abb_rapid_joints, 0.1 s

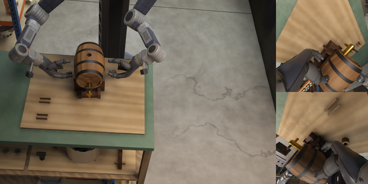R joints 71 54 -58 64 97 -110 84, 444 -328 136, 3 100 0, -1 0 -100, 80, tips 15 -1 124, 24 94 125, 6 94 125, -10 40 66, -21 39 59. L joints -45 53 52 66 9 -113 76, 471 -134 138, -40 -91 -9, -13 -4 99, 59, tips 15 -10 124, 23 -83 125, 6 -84 125, -10 -40 66, -21 -39 60. Torso joints 564. Base. Camera 1606 -399 1543, -56 20 -80, 22 97 9
T_ROB_R: MoveAbsJ [71.5,54.0,-58.5,64.1,97.2,-109.7,84.4], vmax, fine, tool0;
T_ROB_R: g_MoveTo 79.5;
T_ROB_R: Set_thumb [15.4,-0.5,123.9];
T_ROB_R: Set_index [23.6,94.3,125.3];
T_ROB_R: Set_middle [5.8,93.7,125.4];
T_ROB_R: Set_ring [-9.6,40.1,66.0];
T_ROB_R: Set_little [-21.5,38.8,59.3];
T_ROB_L: MoveAbsJ [-45.0,52.9,51.9,65.8,9.3,-113.1,76.4], vmax, fine, tool0;
T_ROB_L: g_MoveTo 58.6;
T_ROB_L: Set_thumb [15.3,-10.1,124.3];
T_ROB_L: Set_index [23.4,-83.2,125.3];
T_ROB_L: Set_middle [6.0,-84.1,125.1];
T_ROB_L: Set_ring [-10.1,-40.0,66.5];
T_ROB_L: Set_little [-21.1,-39.3,59.8];
Set_torso [564.3];
Set_base [0.0,0.0,0.0];

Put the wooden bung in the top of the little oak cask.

T_ROB_R: g_MoveTo 79.7;
T_ROB_R: Set_thumb [15.5,-0.8,123.9];
T_ROB_R: Set_index [23.6,94.5,125.0];
T_ROB_R: Set_middle [5.8,93.9,125.4];
T_ROB_R: Set_ring [-9.7,40.2,65.8];
T_ROB_R: Set_little [-21.2,39.0,58.7];
T_ROB_L: MoveAbsJ [-43.8,52.9,47.8,66.5,8.0,-114.1,71.0], vmax, fine, tool0;
T_ROB_L: g_MoveTo 47.8;
T_ROB_L: Set_thumb [15.3,-17.1,124.3];
T_ROB_L: Set_index [23.4,-79.2,125.4];
T_ROB_L: Set_middle [6.0,-78.0,125.0];
T_ROB_L: Set_ring [-10.1,-40.0,66.2];
T_ROB_L: Set_little [-21.6,-38.6,60.1];
